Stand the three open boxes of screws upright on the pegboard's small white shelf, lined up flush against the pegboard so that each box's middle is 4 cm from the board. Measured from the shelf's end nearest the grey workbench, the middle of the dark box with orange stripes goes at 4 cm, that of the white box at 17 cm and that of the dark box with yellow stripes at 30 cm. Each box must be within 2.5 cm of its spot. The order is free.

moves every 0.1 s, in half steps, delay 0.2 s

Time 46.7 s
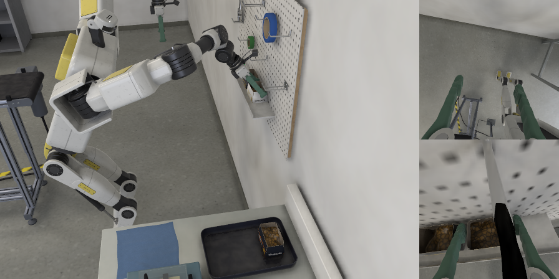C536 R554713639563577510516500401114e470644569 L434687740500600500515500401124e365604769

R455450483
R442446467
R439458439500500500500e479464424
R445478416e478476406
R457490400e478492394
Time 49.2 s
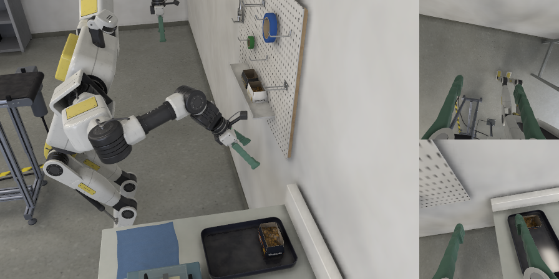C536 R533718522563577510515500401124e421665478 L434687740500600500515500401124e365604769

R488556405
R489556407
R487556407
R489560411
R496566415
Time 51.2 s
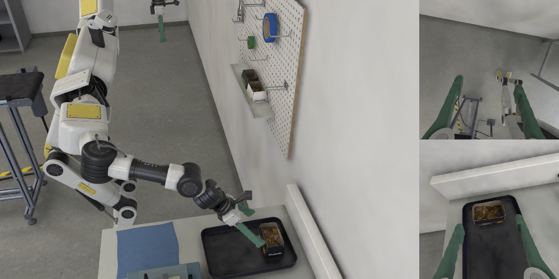C536 R534760475564577509515500401124e412678474 L434687740500600500515500401124e365604770

R557524511
R567534511
R560538510
R546536507
R529530503
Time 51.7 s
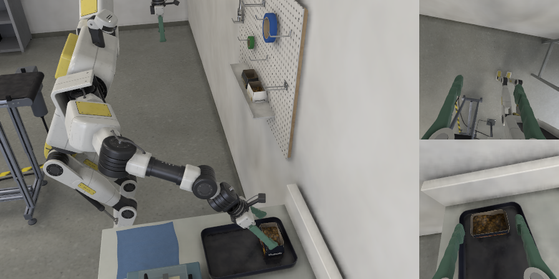C536 R547766477563577510515500401124e425678479 L434687740500600500515500401124e365604769

R519522503
hold
R504502501
hold
R500500500500500500463
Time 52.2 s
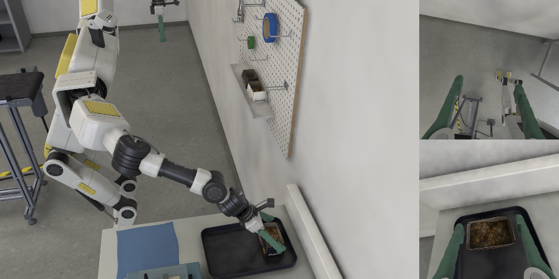C536 R553772477563577509515500401124e434682485 L434687740500600500515500401124e365604769

hold
hold
hold
hold
hold
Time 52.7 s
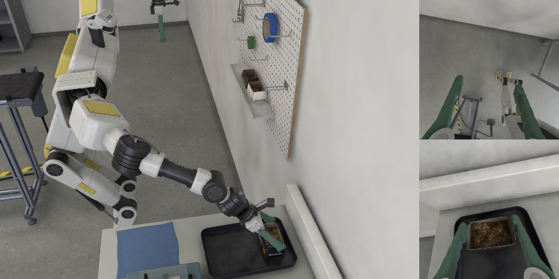C536 R553772478563577510515500401107e435682485 L434687740500600500515500401124e365604770

hold
hold
R500482498
R500458500e491478493
R501426508e488464490
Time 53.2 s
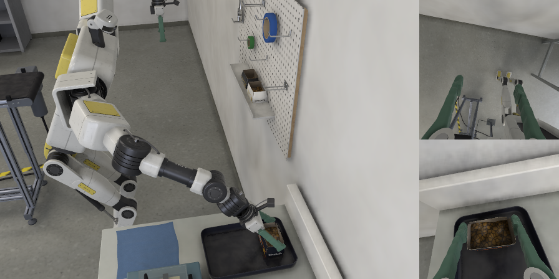C536 R553772478563577510515500401106e435682485 L434687740500600500515500401124e365604769

R495404517e478458488
R493394532e475462486
R490398550e475466486
R487410567e478472491
R487418579e483472495
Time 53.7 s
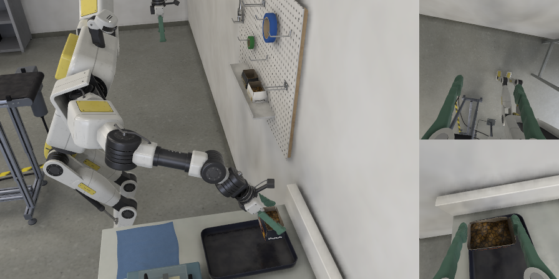C536 R552751482563577509514500401106e430674482 L434687740500600500515500401124e365604769

R484426586
R483428590
R483430594
R484434596
R484438598
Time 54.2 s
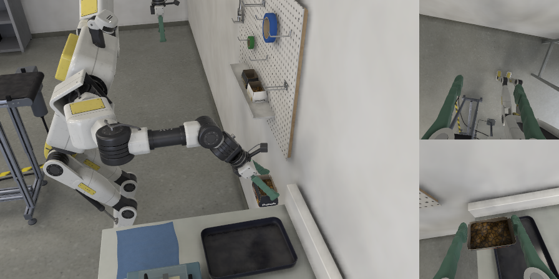C536 R548731503563577509514500401106e426667480 L434687740500600500515500401124e365604769

R484442600e521466519
R485446602e526460524
R485450604e531460529
R485456604e536464535
R485458606e537462538
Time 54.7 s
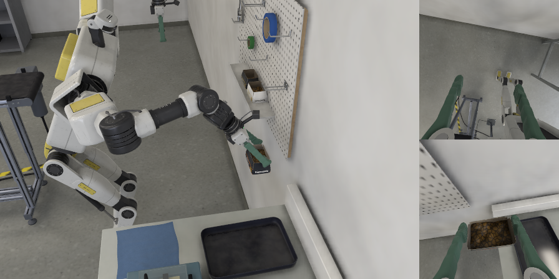C536 R543717529564577509514500401106e430660484 L434687740500600500515500401124e365604769

R485464606e540458544
R485468606e541456550
R486472610e544460556
R484476608e545462561
R486478608e543462566
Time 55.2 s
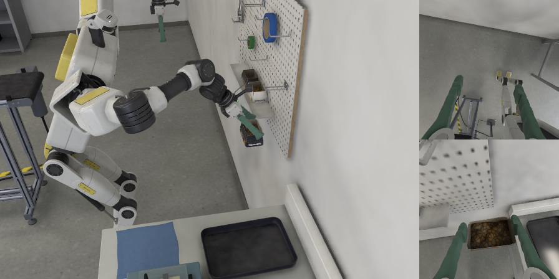C536 R540708558564577509514500401106e440649495 L434687740500600500515500401124e365604769

R487482604e540464568
R488488589e535470567
R490490573e525476553
R492490552
R495492533
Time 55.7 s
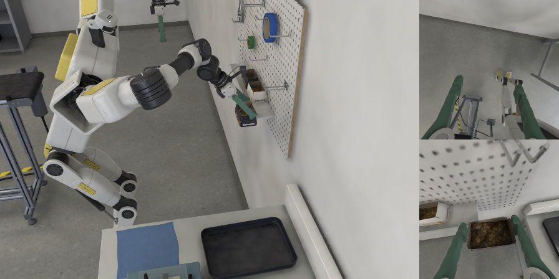C536 R537704584563577509514500401106e452640513 L434687740500600500515500401124e365604769

R497496517
hold
hold
hold
hold
R514498512
